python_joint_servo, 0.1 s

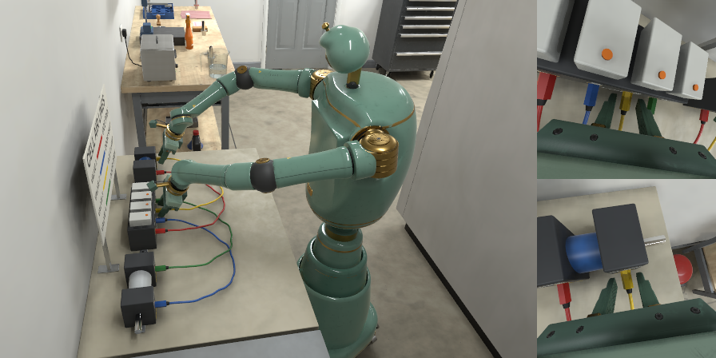R joints 93 37 -117 64 -119 55 -158, 659 -359 913, 42 -16 -89, 0 -99 17, 34. L joints 86 -1 -106 45 -108 49 -137, 660 -27 914, 42 -28 -86, 0 -95 31, 34. Torso joints 364. Base. Camera 588 1164 1843, -20 -80 -57, -98 20 5
right.servo_j([1.628, 0.644, -2.036, 1.109, -2.072, 0.962, -2.749])
right.gripper.move(0.034)
left.servo_j([1.500, -0.010, -1.858, 0.790, -1.889, 0.853, -2.385])
left.gripper.move(0.034)
torso.move(0.364)
base.move(0.000, 0.000, 0.000)

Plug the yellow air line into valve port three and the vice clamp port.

right.servo_j([1.705, 0.710, -2.058, 1.247, -2.113, 1.015, -2.709])
left.servo_j([1.578, 0.063, -1.888, 0.987, -1.951, 0.883, -2.242])
